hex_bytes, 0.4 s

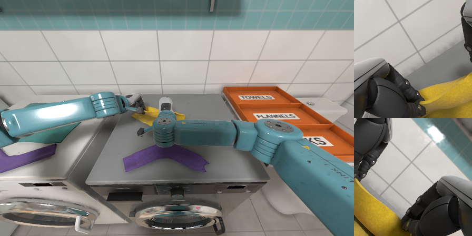R -49 328 440, 0 76 65, 0 -65 76, 0, tips 14 43 123, 20 46 123, 3 56 125. L -162 337 456, 20 92 34, 4 34 -94, 0, tips 15 -38 125, 21 -47 125, 3 -46 125. Base. Head 0 40. Camera 396, 0 65 76, 100 0 0

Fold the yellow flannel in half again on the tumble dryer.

8346C7863800800800FFF8008008008008008008008008007C180271A9B763292AFFF800800800800800800800800800800800800800800
